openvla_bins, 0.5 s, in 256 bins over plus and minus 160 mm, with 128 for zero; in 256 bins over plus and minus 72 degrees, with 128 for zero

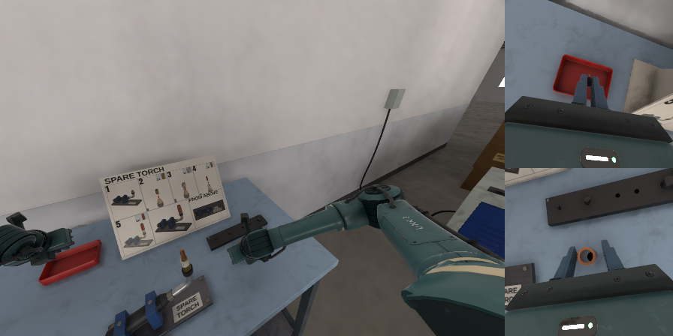R -48 293 600, -33 48 81, 83 -26 49, 46. L -604 253 532, -37 44 82, 80 -29 52, 8. Base. Camera 573, 0 -89 -46

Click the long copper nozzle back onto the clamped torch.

128 129 128 128 128 128 1 128 128 128 128 128 128 13 128 128 128
